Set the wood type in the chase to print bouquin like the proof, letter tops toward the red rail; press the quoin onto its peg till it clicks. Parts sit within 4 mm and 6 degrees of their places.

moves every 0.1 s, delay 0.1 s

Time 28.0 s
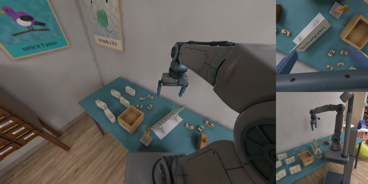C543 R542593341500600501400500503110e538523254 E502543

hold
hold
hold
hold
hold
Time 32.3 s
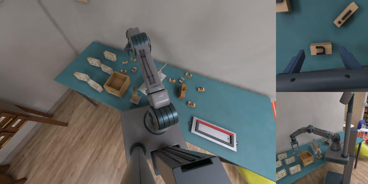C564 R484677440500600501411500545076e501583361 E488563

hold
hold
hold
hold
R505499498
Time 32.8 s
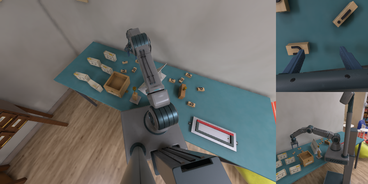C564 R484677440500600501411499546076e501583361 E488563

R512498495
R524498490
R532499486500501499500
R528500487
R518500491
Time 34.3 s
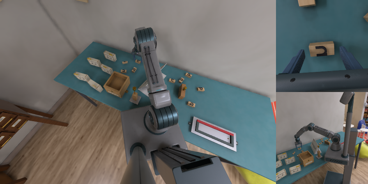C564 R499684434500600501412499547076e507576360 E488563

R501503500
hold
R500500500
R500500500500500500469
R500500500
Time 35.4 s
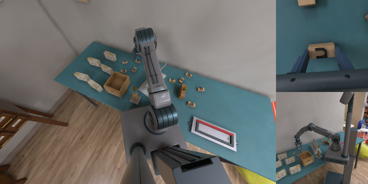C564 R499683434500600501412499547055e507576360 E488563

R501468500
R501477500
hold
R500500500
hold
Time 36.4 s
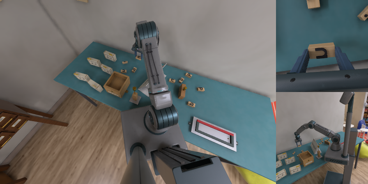C564 R502670432500600501413499549055e508568356 E488563

R539467463500511500500
R545465456499513500500
R547464454499514500500
R548464454499514500500
R546466453499514499500
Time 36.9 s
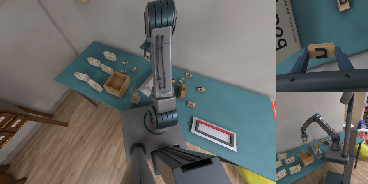C564 R524652411500600502426498567055e517544341 E488563

R545470453499514499500
R543480453499513500500
R543491452499513500500
R541498449499514500500
R538500447499514500500
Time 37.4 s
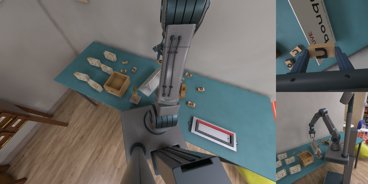C564 R547642385500600501445499584055e525528321 E488563

R537499448500514500500
R537498449500514500500
R537499449499513500500
R536501448499513499500
R536507447499514499500
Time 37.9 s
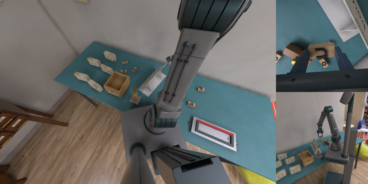C564 R567641357500600501468499595055e532521305 E488563

R535512445499514500500
R533517445500514500500
R531520444500513500500
R531521443499513499500
R532521444499514499500
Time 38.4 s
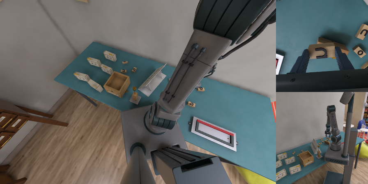C564 R585649328500600501493499600055e539520298 E488563

R531521444498514500500
R530521443497513501500
R529522442496513501500
R527522441496514501500
R526521440496514500500
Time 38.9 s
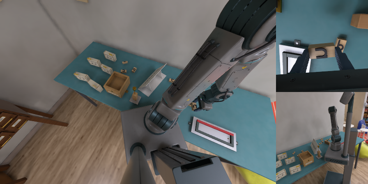C564 R601661297499600497519503598055e556524302 E488563

R525520441496513500500
R522520446495512500500
R517519455495510501500
R510513471496506501500
R505507485497503501500
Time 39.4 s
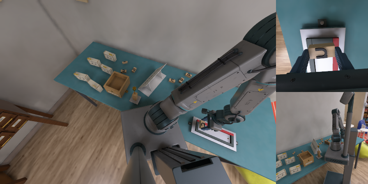C564 R612672269495599490539511591055e578534298 E488563

R502502495498501500500
hold
hold
hold
R504506502
R508512504500501500500
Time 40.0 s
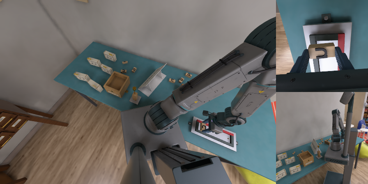C564 R613673266495599488540513591055e582537299 E488563

R507513503
R502510502
R500506503
R501504505501500499500
R502505503507500497500
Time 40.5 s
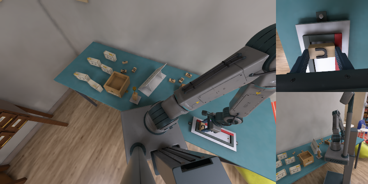C564 R615678268495599488541513590055e587541300 E488563

R501506501513500495500e506492449
R501506500510500495500
R500505500
R497503501
R496502501
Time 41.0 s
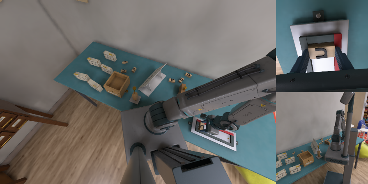C563 R615681268501600500542500591055e589539285 E488563

R495502502
R495502502
R496502502
hold
hold
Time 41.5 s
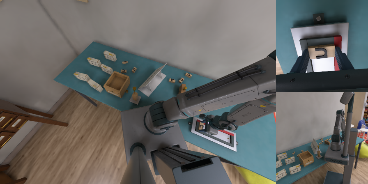C564 R614681268502600500542499591055e588538284 E488563

R497502501
R496503502500499501521
hold
hold
hold
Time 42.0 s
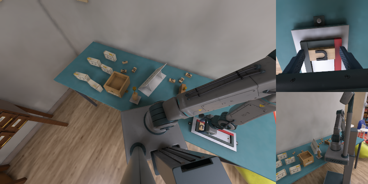C564 R613681269501600500541500591076e588538284 E488563

R500500499
R502496499500501500500
R503489500
R501477504500499500500
R497466511500497500500
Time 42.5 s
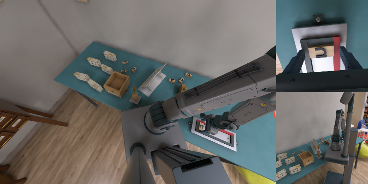C564 R614678269501600500542500591076e587537285 E488563

R491460527500493500500
R486459541500489500500
R482458550500486500500
R480457553500484501500
R476461554500484501500
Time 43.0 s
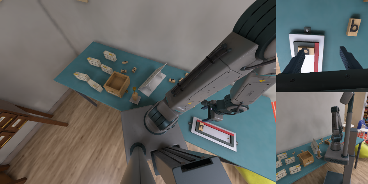C564 R607656288501600501525499597076e562525294 E488563

R475468554500484500500
R475481554500484500500
R476492553500483500500
R475498552500483501500
R473499550500484501500
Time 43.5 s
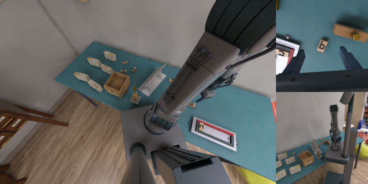C564 R594644316501600500494500600076e542519291 E488563

R472500548500484500500
R471500547501484500500
R470500546501484501500
R470500544500484501500
R468500543500484500500
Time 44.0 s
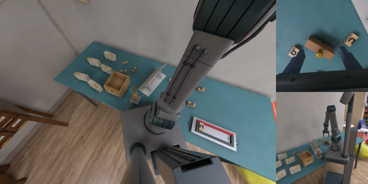C564 R579644342500600500465500594076e538520298 E488563

R466500543501484500500
R464501542501484500500
R464502541500484500500
R464501540500484500500
R463500539501484501500
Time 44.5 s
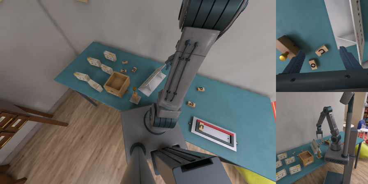C564 R560645364501600500439501579076e534522308 E488563

R462499538501484501500
R461499538500484500500
R460500538500483500500
R459501537500483500500
R458501535501484500500
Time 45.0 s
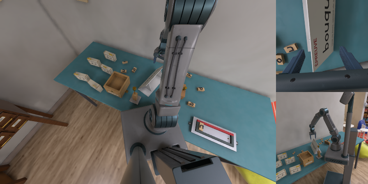C564 R540645385500600500418500557076e528527319 E488563

R456503533501484501500
R455509531500484501500
R455516530500484500500
R453521530500484500500
R451523529501484500500
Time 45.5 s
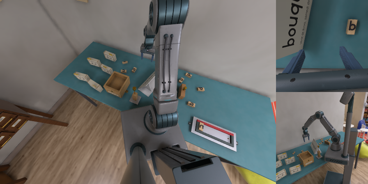C564 R515650402500600500404500530076e520535331 E488563

R452524528501484500500
R452523528501484500500
R450524526500484501500
R449524525500484501500
R448525524501484500500
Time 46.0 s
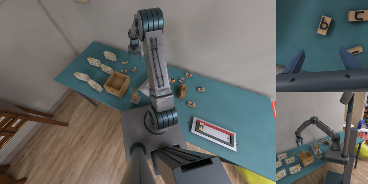C564 R489662417500600500400500500076e509552346 E488563

R447524523501484500500
R451524520501486500500
R459522517501489501500
R473516510501492501500
R487509505500496500500
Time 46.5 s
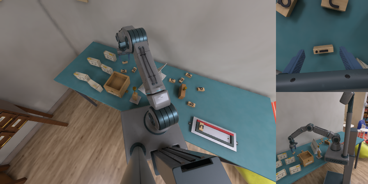C564 R464675428499600500403499475076e497573356 E488563

R496503502
hold
hold
hold
hold
R503502502
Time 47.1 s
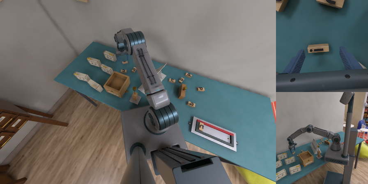C564 R462676429500600500404500473076e494578357 E488563

R505505504
R506508504
R505510504
R502513502
R501516501
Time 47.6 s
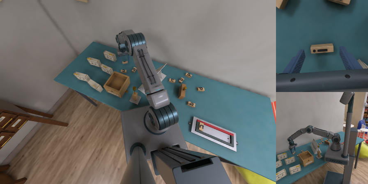C564 R464680431500600500404500473076e495581358 E488563

R500514500
R500508500
R500504500
hold
hold
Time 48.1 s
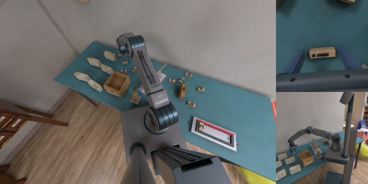C564 R464685431500600500404500473076e495584360 E488563

R500499500501500500469
hold
hold
hold
R500499500
R500492499
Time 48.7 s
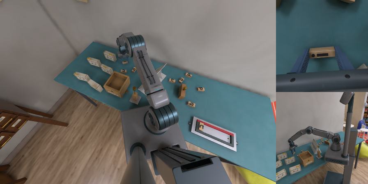C564 R464685431500600501404500473055e495584359 E488563

R501483499
R501472500
R502468500
R501478500
hold
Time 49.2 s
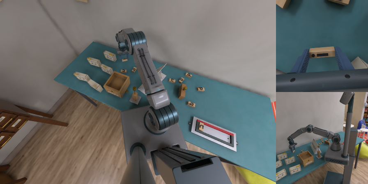C564 R464675431500600501404500473055e496577357 E488563

hold
R500500500
R501499500
R505498499
R511496496499499501500
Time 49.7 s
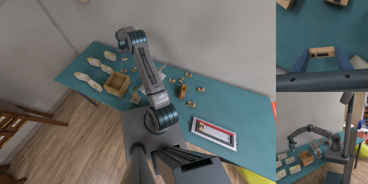C564 R465673431500600501404500473055e496576357 E488563

R526488490499497501500
R542481484500495500500
R553477477500494500500
R558476472500494500500
R561475470500493500500
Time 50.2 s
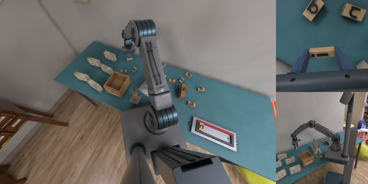C564 R481666424499600501406499467055e507561352 E488563

R562474471499493499500
R561474471499493499500
R559473470499493500500
R556472466499493500500
R553473463499493500500
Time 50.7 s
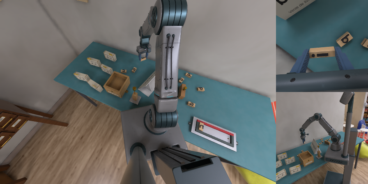C564 R513652408499600501411499455055e525540338 E488563

R552478461500493499500
R552483459500493499500
R551490458499493500500
R549497458499493500500
R548501457499493500500
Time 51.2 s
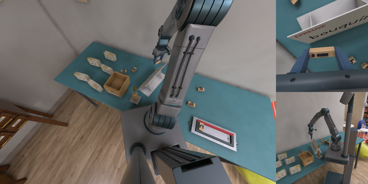C563 R541642387499600501417500443055e537527318 E488563

R547502455500493500500
R545501453500493500500
R544500453500493499500
R542500453499493499500
R541499452499493500500
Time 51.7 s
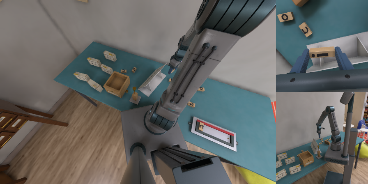C564 R566642362499600501426500433055e543522303 E488563

R540498451500493500500
R541498449500493500500
R539499448499493499500
R536502446499493499500
R534506446500493500500
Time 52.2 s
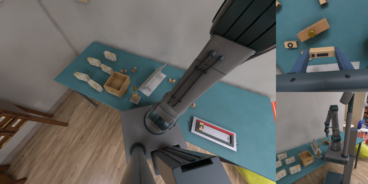C564 R588642335499600500435499424055e545519291 E488563

R532512445500493500500
R531522444498493500500
R528529443496493501500
R526533440496493501500
R526534437496493501500e545515490
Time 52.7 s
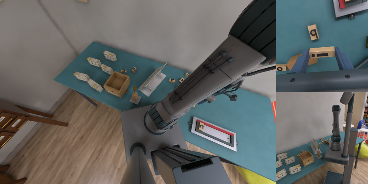C564 R605650305497600498445497416055e556521288 E488563

R525534435496493501500e547518484
R524533436497493502500e545521482
R521531445497494502500
R516527457496495501500
R509519475496497501500
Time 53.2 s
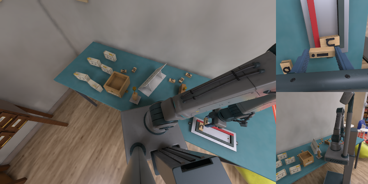C564 R617668272494600492456491411055e579531280 E488563

R504511490496499501500
R501504497
R500501500
hold
hold
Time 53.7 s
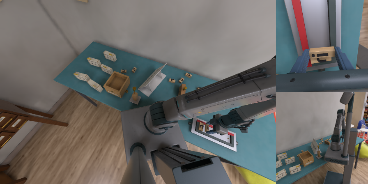C564 R620674265493599487459486410055e586536280 E488563

R500504501
R500509502
R500511501
R501510501
R501506502
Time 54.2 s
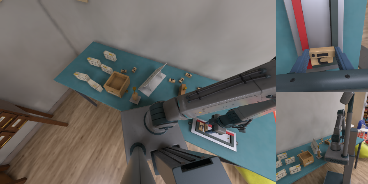C564 R620677266493599487459486410055e588538280 E488563

R501503504501500499500
R500505503507500497500
R499507501513500495500e500499452
R499507500510500495500e500501457
R499505500
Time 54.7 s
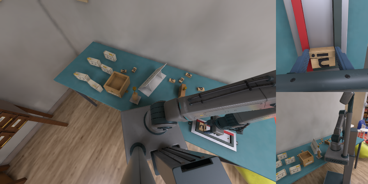C564 R620680266497600496458495409055e590539271 E488563

R498503501
R497503502
R496503502
R495503502
R495503502
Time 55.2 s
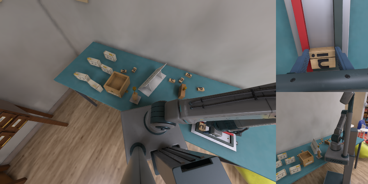C563 R619681266500600500458500409055e589539267 E488563

hold
hold
R497503501500500501521
hold
hold
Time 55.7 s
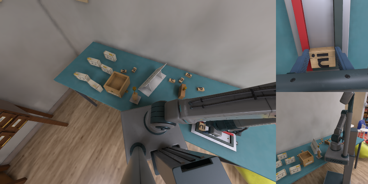C563 R619681266500600500458500409060e589539267 E488563

R499501501500500501500
R500498500
R501491500
R501476504500501500500
R498458512500504500500
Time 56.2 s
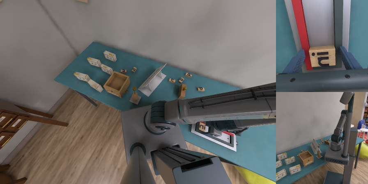C564 R618680267499600500458499409076e588538266 E488563

R492451526500510500500
R486455541500517500500
R480469553500521501500
R477485560500524501500
R475497563500526500500
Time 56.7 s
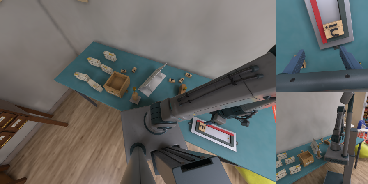C564 R615660280500600500442500418076e567525277 E488563

R476501564500526500500
R476500563501526500500
R476499563501526500500
R476499562500527500500
R476499563500527501500
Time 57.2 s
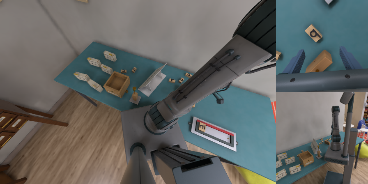C564 R600657317500600500409500458076e560524294 E488563

R477500564501526501500
R477502565501526500500
R476511564500526500500
R476524564500526500500
R479534556501523500500
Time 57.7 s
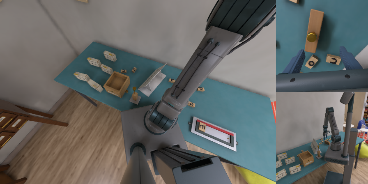C563 R588659351500600500400500506076e554528313 E488563

R482539545501519500500
R488534529501513500500
R495523515501507500500
R500511504
hold
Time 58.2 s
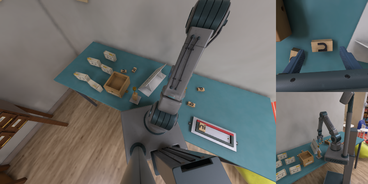C564 R580676372500600500406500535076e553542334 E488563

R500500500
R500500500
hold
hold
R500507500500501500500
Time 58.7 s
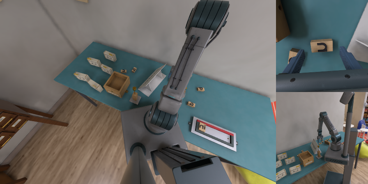C564 R580677372500600501406499535076e553542335 E488563

R500514500
R501517500500501500500
R501516500500501500500
R500512500
R499508501
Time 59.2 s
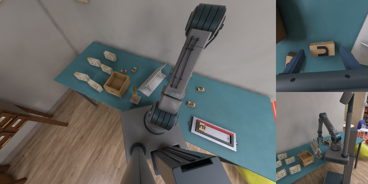C564 R580683372500600501407499537076e555546338 E488563

hold
hold
R500500500500500500469
hold
hold
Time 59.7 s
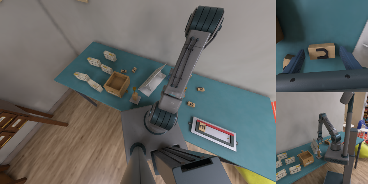C564 R580685372500600501407499537071e556548339 E488563

hold
R500499500
R500492500
R500482499
R500472499
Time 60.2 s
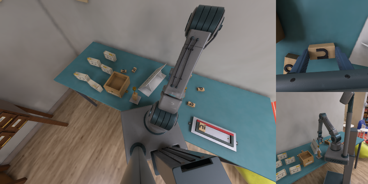C564 R580683372500600501407499537055e556547339 E488563

R500468500
R500479501
R500493500
hold
hold
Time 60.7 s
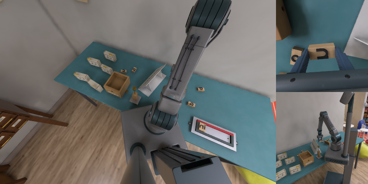C564 R580673372500600501407499537055e552540333 E488563

R502494497500499500500
R504487492500496500500
R510473478500491500500
R516462464500486500500
R521462450500481500500
